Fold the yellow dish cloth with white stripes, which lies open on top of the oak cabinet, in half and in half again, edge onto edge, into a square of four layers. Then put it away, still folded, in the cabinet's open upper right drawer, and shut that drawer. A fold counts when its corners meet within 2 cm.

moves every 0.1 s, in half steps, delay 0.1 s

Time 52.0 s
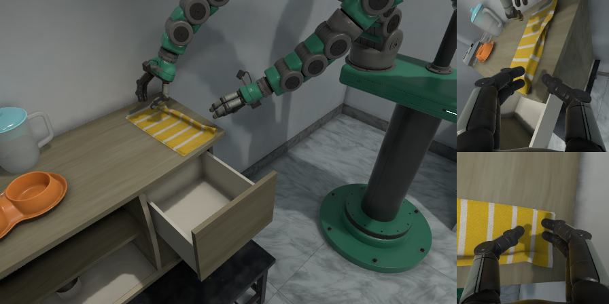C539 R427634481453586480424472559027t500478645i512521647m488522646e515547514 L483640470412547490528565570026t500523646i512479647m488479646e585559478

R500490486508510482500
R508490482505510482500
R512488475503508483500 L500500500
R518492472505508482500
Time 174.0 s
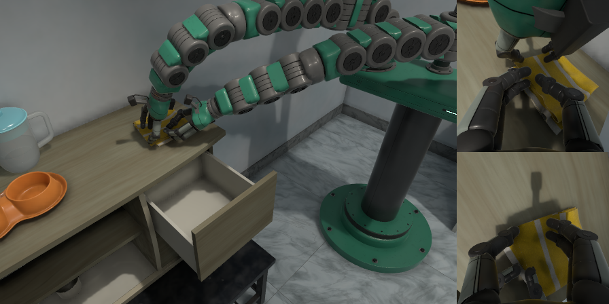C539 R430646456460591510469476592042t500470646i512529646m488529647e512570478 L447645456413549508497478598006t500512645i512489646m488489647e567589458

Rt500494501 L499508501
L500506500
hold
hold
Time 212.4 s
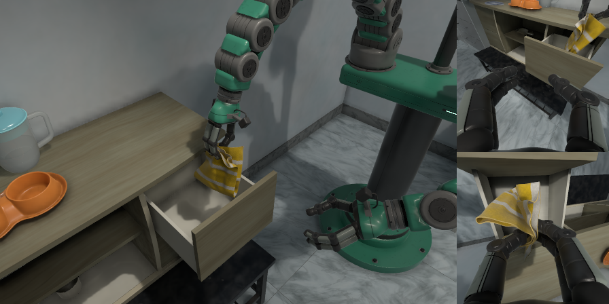C539 R482640423477595479429469436000t500492647i512505648m488505648e539541473 L535646366410539519521501598050t500534646i512467646m488467647e629573383

hold
hold
hold
hold
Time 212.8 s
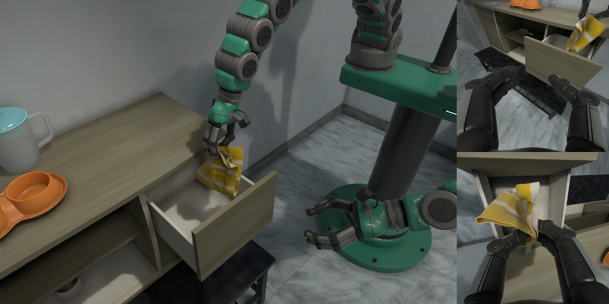C539 R482640423477595479429469436000t500492647i512505648m488505648e539541473 L535646366410539519521501598050t500534646i512467646m488467647e629573383

hold
hold
hold
hold
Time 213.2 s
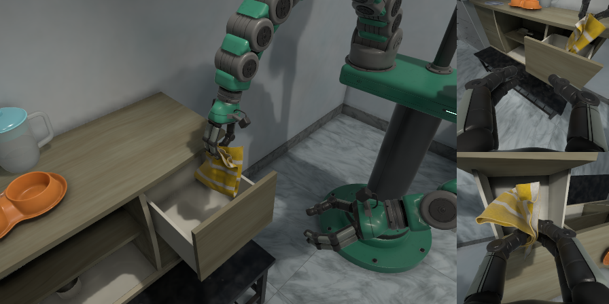C539 R482640423477595479429469436000t500492647i512505648m488505648e539541473 L535646366410539519521501598050t500534646i512467646m488467647e629573383

hold
hold
hold
hold
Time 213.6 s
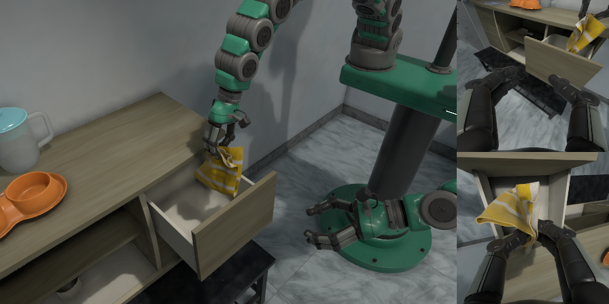C539 R482640423477595479429469436000t500492647i512505648m488505648e539541473 L535646366410539519521501598050t500534646i512467646m488467647e629573383

hold
hold
hold
hold
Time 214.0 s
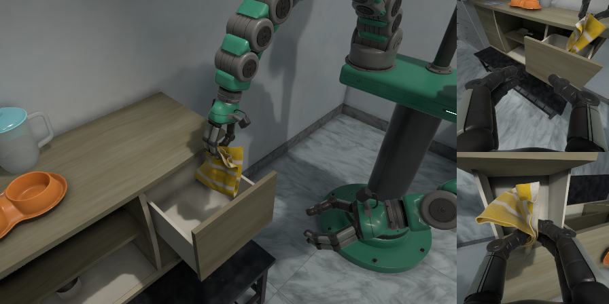C539 R482640423477595479429469436000t500492647i512505648m488505648e539541473 L535646366410539519521501598050t500534646i512467646m488467647e629573383

hold
hold
hold
hold
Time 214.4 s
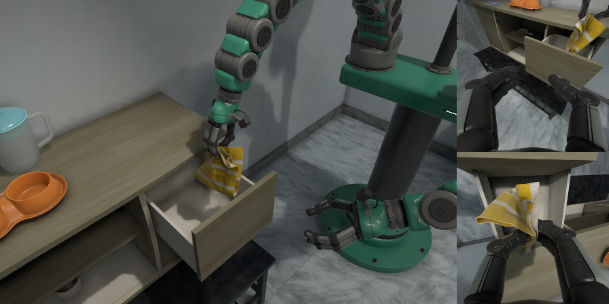C539 R482640423477595479429469436000t500492647i512505648m488505648e539541473 L535646366410539519521501598050t500534646i512467646m488467647e629573383

hold
hold
hold
hold
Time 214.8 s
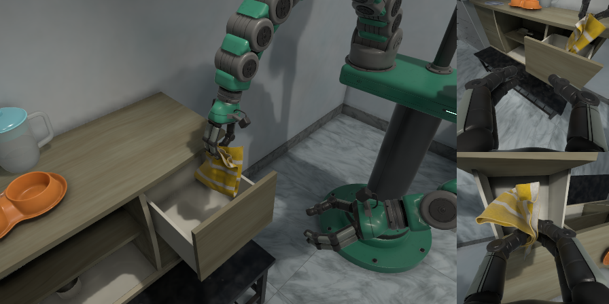C539 R482640423477595479429469436000t500492647i512505648m488505648e539541473 L535646366410539519521501598050t500534646i512467646m488467647e629573383

hold
hold
hold
hold
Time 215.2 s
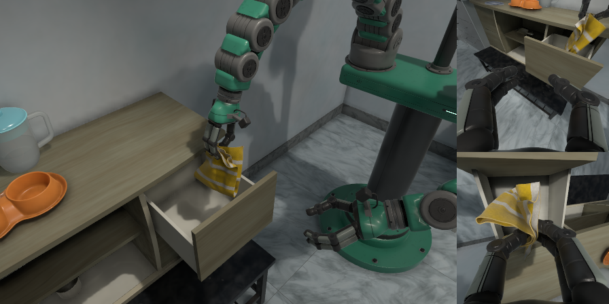C539 R482640423477595479429469436000t500492647i512505648m488505648e539541473 L535646366410539519521501598050t500534646i512467646m488467647e629573383

hold
hold
hold
hold
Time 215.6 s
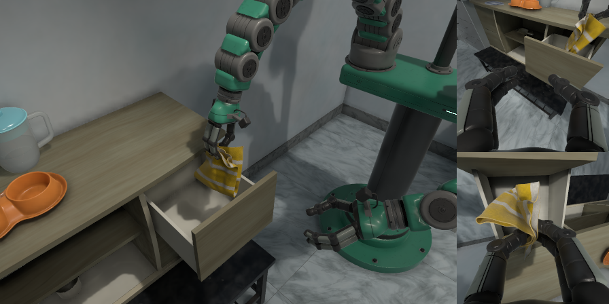C539 R482640423477595479429469436000t500492647i512505648m488505648e539541473 L535646366410539519521501598050t500534646i512467646m488467647e629573383

hold
hold
hold
hold
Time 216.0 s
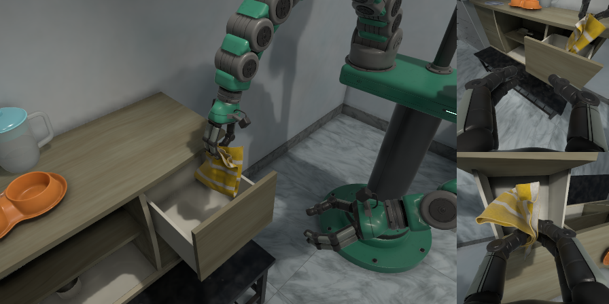C539 R482640423477595479429469436000t500492647i512505648m488505648e539541473 L535646366410539519521501598050t500534646i512467646m488467647e629573383

hold
hold
hold
hold
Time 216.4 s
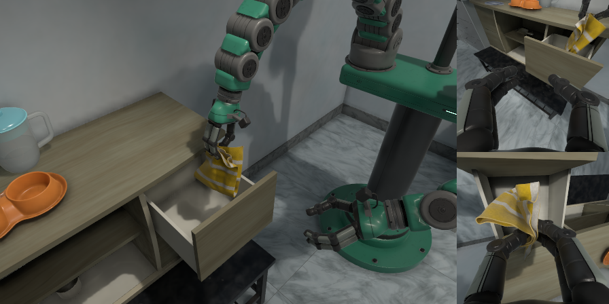C539 R482640423477595479429469436000t500492647i512505648m488505648e539541473 L535646366410539519521501598050t500534646i512467646m488467647e629573383

hold
hold
hold
hold
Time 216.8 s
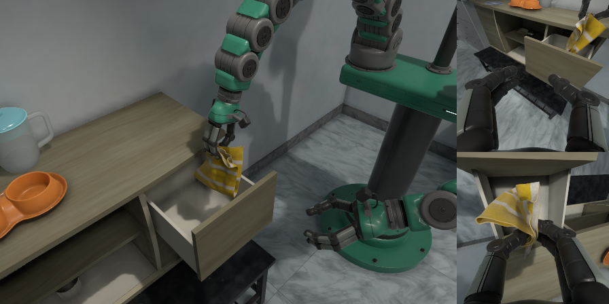C539 R482640423477595479429469436000t500492647i512505648m488505648e539541473 L535646366410539519521501598050t500534646i512467646m488467647e629573383

hold
hold
hold
hold
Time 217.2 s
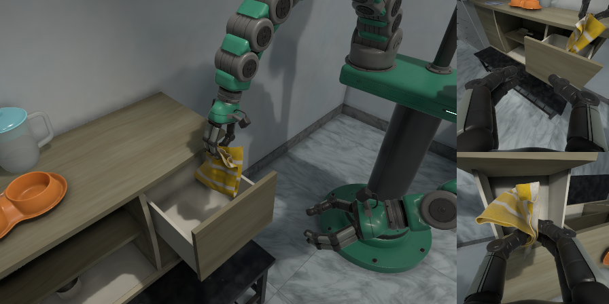C539 R482640423477595479429469436000t500492647i512505648m488505648e539541473 L535646366410539519521501598050t500534646i512467646m488467647e629573383

hold
hold
hold
R500504500503500497500
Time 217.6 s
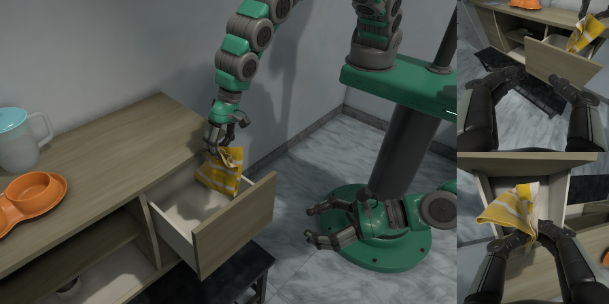C539 R482640423477595479429469436000t500492647i512505648m488505648e539541473 L535646366410539519521501598050t500534646i512467646m488467647e629573383

R500512500507500493500
R499522501510500488500
R499532501515500483500
R499536501518500481500
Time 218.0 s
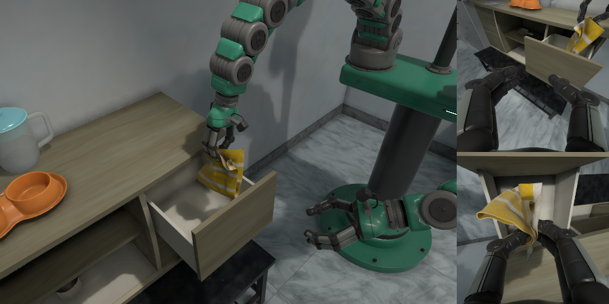C539 R482643423484598485428478435000t500492647i512505648m488505648e537544471 L535646366410539519521501598050t500534646i512467646m488467647e629573383

R500540500519500479500
R499542501519500479500
R500542503520500481500
R504550504517500484500e467584479
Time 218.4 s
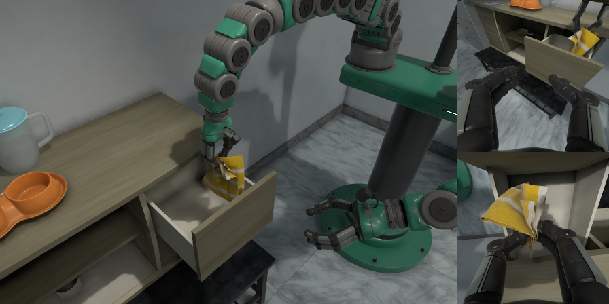C539 R483652424500600500426500433000t500492647i512505648m488505648e530559463 L535646366410539519521501598050t500534646i512467646m488467647e629573383

R507558504513500488500
R507556507509500489500
R506546503506500492500
R503532503506500495500
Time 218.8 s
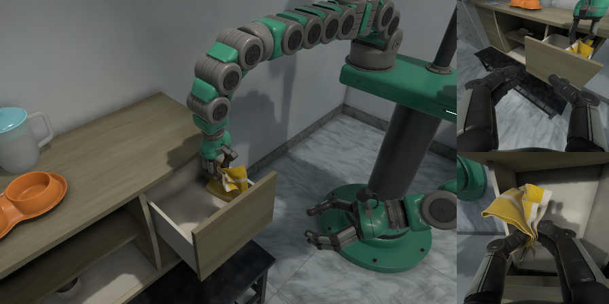C539 R484663425510599509427513433000t500492647i512505648m488505648e524576459 L535646366410539519521501598050t500534646i512467646m488467647e629573383

R503520500503500497500 L500500500
hold
R500502500
R500500500
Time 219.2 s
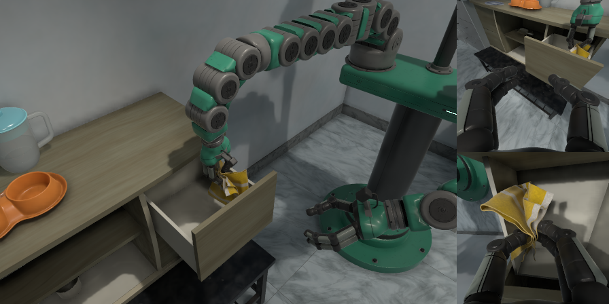C539 R484666426511599510427515434000t500492647i512505648m488505648e523583458 L535646366410539519521501598050t500534646i512467646m488467647e629573383

hold
hold
hold
hold
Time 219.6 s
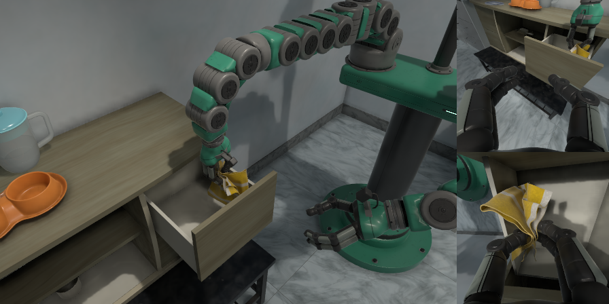C539 R484666426511599510427515434000t500492647i512505648m488505648e523583458 L535646366410539519521501598050t500534646i512467646m488467647e629573383

hold
hold
hold
hold
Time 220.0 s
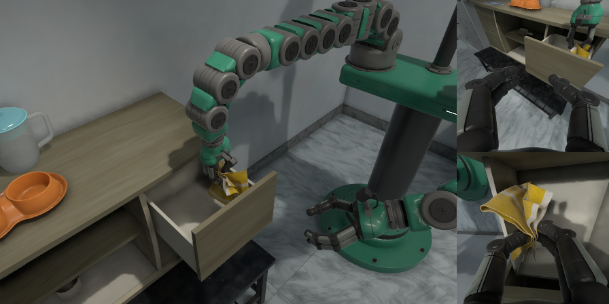C539 R484666426511599510427515434000t500492647i512505648m488505648e523583458 L535646366410539519521501598050t500534646i512467646m488467647e629573383

hold
hold
hold
hold
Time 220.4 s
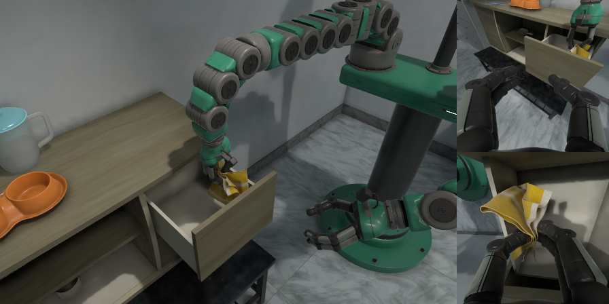C539 R484666426511599510427515434000t500492647i512505648m488505648e523583458 L535646366410539519521501598050t500534646i512467646m488467647e629573383

hold
hold
hold
hold
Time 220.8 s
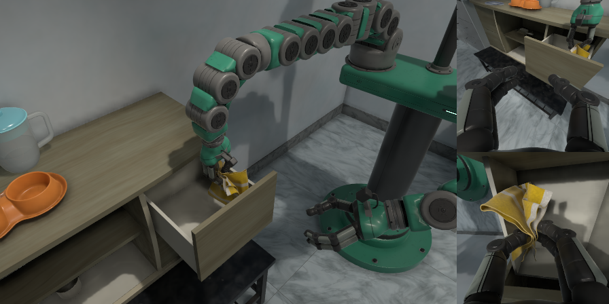C539 R484666426511599510427515434000t500492647i512505648m488505648e523583458 L535646366410539519521501598050t500534646i512467646m488467647e629573383

hold
R503508503501500499500
R505516506
R507526507501500499500
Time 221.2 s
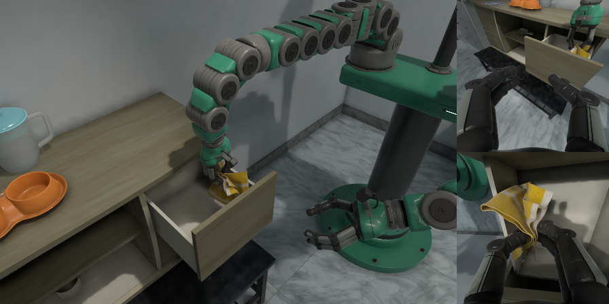C539 R485668426512599511427516434000t500492647i512505648m488505648e523584458 L535646366410539519521501598050t500534646i512467646m488467647e629573383

R507532507
R499534499499500501500
R489532488494500505500
R483530485493500507500
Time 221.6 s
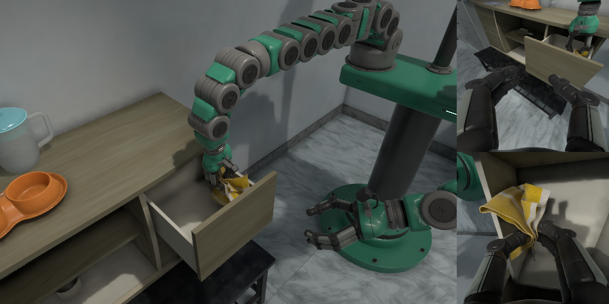C539 R485674426511599510427515434000t500492647i512505648m488505648e523586458 L535646366410539519521501598050t500534646i512467646m488467647e629573383

R482528484493500507500
R481528482493500510500
R481528482491500511500
R479524481490500510500
